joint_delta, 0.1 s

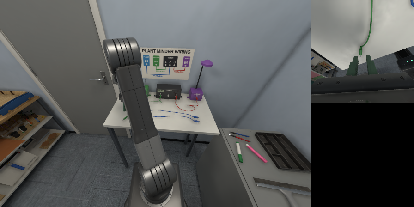R joints -28 40 79 17 73 -132, 483 227 950, -31 16 -94, -45 -89 0, 21. Torso joints 455. Base. Head 1 41. Camera -83 3 1505, 76 1 -65, 2 -100 0

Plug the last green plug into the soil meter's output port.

R489511493496502483500 B500500500
